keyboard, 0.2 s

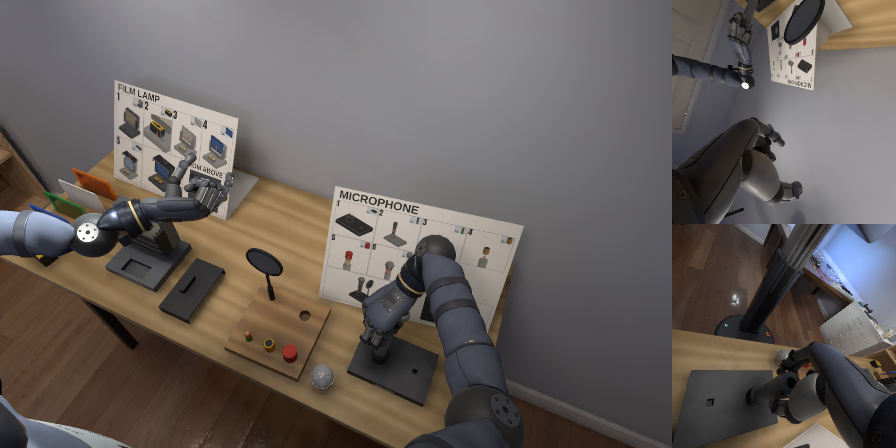R 109 834 365, 0 100 0, -83 0 -56, 32, tips 15 21 124, 23 68 125, 6 68 126, -10 40 66, -22 39 60. L -228 555 566, 39 -31 87, -89 -36 27, 39, tips 16 -10 124, 15 -84 125, 6 -43 74, -10 -40 66, -22 -40 59. Camera 1776, 1 78 62, 100 -1 0

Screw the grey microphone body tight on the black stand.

R> e1 x1 thumb 0 1 0 middle 0 1 0 L> x1
